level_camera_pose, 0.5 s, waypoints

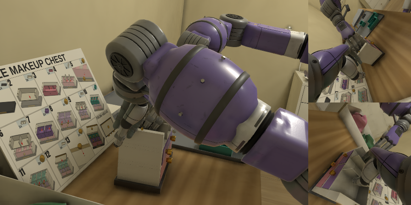R 21 292 705, -40 91 9, -20 1 -98, 50, tips 15 14 124, 21 79 125, 4 79 125, -12 79 121. L -37 259 552, -33 94 10, -29 0 -96, 30, tips 15 -24 125, 21 -69 125, 4 -69 125, -13 -70 122. Base. Camera 426, 3 32 95, 100 -9 0
R505573426460591509480501402050t500500500i500500500m500500500r500500500 L491565388467594510471500404030t500500500i500500500m500500500r500500500 B500500500

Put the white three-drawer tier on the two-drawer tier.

R505572426460591509480501402035t501528494i500484498m500492499r500497500
